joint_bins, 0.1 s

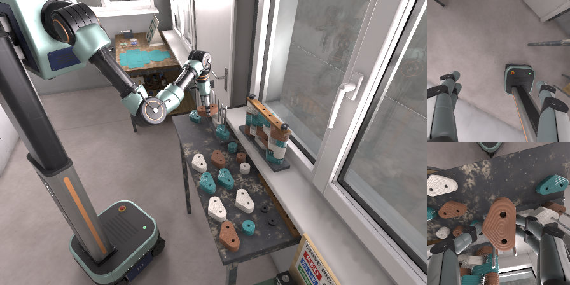R joints 8 33 105 31 -104 -39, 468 -391 182, 11 -4 -99, 68 73 5, 52, tips 0 -36 145, 12 33 146, -12 33 146. L joints 5 23 112 25 -115 99, 424 326 176, 0 0 -100, 0 -100 0, 126, tips 0 75 145, 12 -74 147, -12 -74 147. Torso joints 943. Base. Camera -295 -1039 782, 61 49 -62, 62 -78 0

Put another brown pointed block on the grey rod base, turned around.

130 128 129 128 126 115 75 128 128 128 128 128 128 128 128 128 128 128 128 128 128 128 255 128 128 128 128 128 128 128 128 128 128 128 128 128
